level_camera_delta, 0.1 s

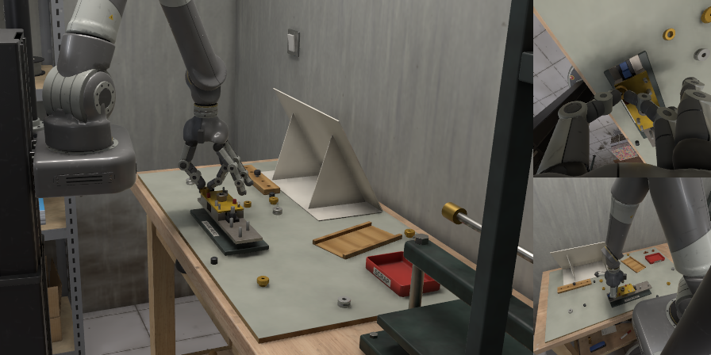R -139 596 1726, 0 100 1, 99 0 -12, 3, tips 0 -14 172, 30 106 172, 0 13 175, -30 97 175. Base. Camera 707, 1 32 95, 100 -3 0

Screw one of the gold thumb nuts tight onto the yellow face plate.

R498504500500500500514t500489503i500513490m500508502r500521488 B500500500
